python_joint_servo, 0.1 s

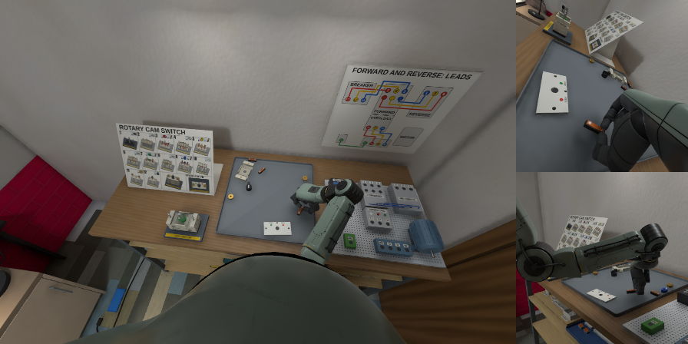R joints 24 17 88 37 -99 -78, 571 -83 13, 0 0 -100, 47 88 0, 0, tips 22 43 128, 24 69 130, 8 53 78, -13 51 69. Torso joints 725. Base. Camera 103 15 833, 60 13 -79, 21 -98 0
arm.servo_j([0.420, 0.290, 1.528, 0.653, -1.722, -1.365])
arm.gripper.move(0.000)
arm.move_thumb(0.022, 0.043, 0.128)
arm.move_index(0.024, 0.069, 0.130)
arm.move_middle(0.008, 0.053, 0.078)
arm.move_ring(-0.013, 0.051, 0.069)
torso.move(0.725)
base.move(0.000, 0.000, 0.000)

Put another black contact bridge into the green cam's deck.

arm.servo_j([0.418, 0.289, 1.535, 0.654, -1.726, -1.359])
arm.move_thumb(0.023, 0.045, 0.127)
arm.move_index(0.025, 0.067, 0.129)
